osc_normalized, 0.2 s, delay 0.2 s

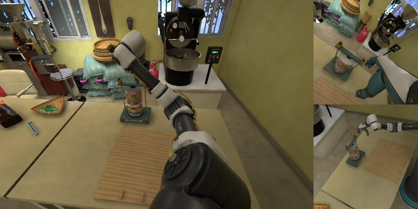R 418 -606 418, 0 0 -100, 39 -92 0, 80, tips 15 -1 124, 24 94 125, 6 94 125, -10 40 66, -22 39 60. Base. Head -62 38. Camera 32 -82 748, 37 -69 -63, -88 -47 0

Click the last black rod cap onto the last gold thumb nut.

done
